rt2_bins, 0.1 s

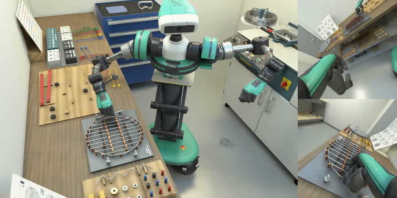R 515 -268 52, -1 23 -97, 85 51 11, 0, tips 18 37 106, 20 52 108, 6 44 67, -10 41 60, -22 41 54. L 370 421 163, 1 0 -100, -68 73 -1, 5, tips 18 -32 106, 18 -61 108, 6 -44 74, -10 -41 66, -22 -39 59. Base. Camera 1446 130 965, -76 -16 -63, -22 98 1

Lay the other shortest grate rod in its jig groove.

0 129 129 127 125 127 127 255 128 128 128 128 128 128 128 128 128 128 128 128 128 128 128 128 128 128 128 128 128 240 128 128 128 128 128 128 128 128 128 128 128 128 128 128 128 128 128 128
